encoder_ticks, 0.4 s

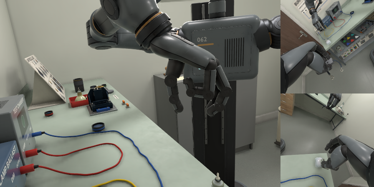R joints 85 62 -63 84 122 -74 -43, 621 -130 188, 0 0 -100, 12 99 0, 40, tips 17 18 123, 26 76 124, 6 75 124, -13 40 66. L joints 40 65 -2 114 101 -94 -15, 514 233 228, 0 -1 -100, -42 91 0, 15, tips 17 -31 123, 25 -62 125, 6 -62 125, -14 -43 56. Torso joints 580. Base. Camera 999 -150 322, -94 -19 -26, -17 98 -10
3010,2749,1329,3005,3434,1207,1562,40,17,18,123,26,76,124,6,75,124,-13,40,66,2498,2785,2020,3350,3197,977,1877,15,17,-31,123,25,-62,125,6,-62,125,-14,-43,56,580,0,0,2048

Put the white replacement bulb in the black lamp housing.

2986,2601,1315,2835,3382,1224,1485,40,16,18,124,26,76,125,6,75,124,-13,40,66,2497,2786,2021,3354,3198,977,1880,1,19,-49,117,24,-50,121,6,-55,121,-13,-43,56,580,0,0,2048
